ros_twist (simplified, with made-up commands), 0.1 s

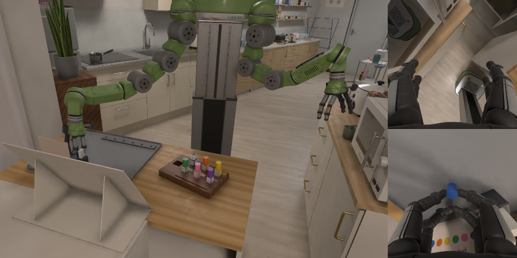R 489 -639 38, 14 -10 -99, 61 79 0, 17, tips 18 -17 146, 18 17 147, -18 7 143, -18 -6 144. L 391 508 254, 15 15 -98, 46 -89 -6, 126, tips 18 74 147, 18 -74 147, -18 -74 147, -18 74 147. Base. Camera 1491 -75 672, -90 -3 -43, -5 100 4

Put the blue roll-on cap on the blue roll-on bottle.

right_twist: {linear: {x: 0.000, y: 0.000, z: 0.010}, angular: {x: 0.00, y: 0.00, z: 0.00}}
right_gripper: {position: 0.003}
right_thumb: {thumb_x: 0.000, thumb_y: 0.000, thumb_z: 0.000}
right_index: {index_x: 0.000, index_y: 0.000, index_z: 0.000}
right_middle: {middle_x: 0.000, middle_y: 0.000, middle_z: 0.000}
right_ring: {ring_x: 0.000, ring_y: 0.000, ring_z: 0.000}
left_twist: {linear: {x: 0.000, y: 0.000, z: 0.000}, angular: {x: 0.00, y: 0.00, z: 0.00}}
left_gripper: {position: 0.126}
left_thumb: {thumb_x: 0.000, thumb_y: 0.000, thumb_z: 0.000}
left_index: {index_x: 0.000, index_y: 0.000, index_z: 0.000}
left_middle: {middle_x: 0.000, middle_y: 0.000, middle_z: 0.000}
left_ring: {ring_x: 0.000, ring_y: 0.000, ring_z: 0.000}
cmd_vel: {linear: {x: 0.000, y: 0.000}, angular: {z: 0.00}}
